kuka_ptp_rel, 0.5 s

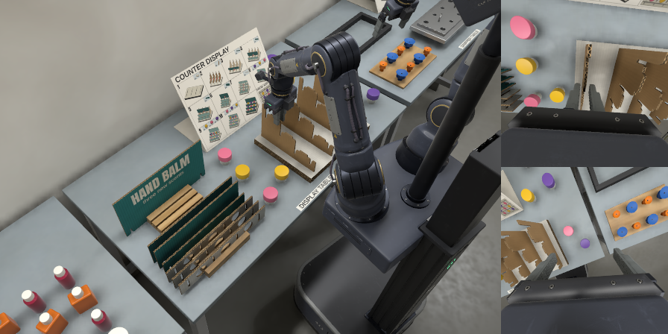R joints -2 3 -7 95 -21 69 6, 434 -337 329, 20 -3 -98, -15 -99 0, 110. L joints -33 32 -27 104 -7 51 23, 447 149 166, 0 0 -100, 15 -99 0, 17. Torso joints 582. Base. Camera -310 854 1183, 50 -38 -78, -61 -79 0

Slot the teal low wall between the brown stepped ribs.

R: PTP_REL {A1 0.00, A2 0.06, A3 0.00, A4 -0.05, A5 0.01, A6 0.01, A7 -0.01}
L: PTP_REL {A1 1.48, A2 -5.91, A3 -4.77, A4 -0.05, A5 0.39, A6 4.32, A7 6.25}
L: GRIP(13.6)
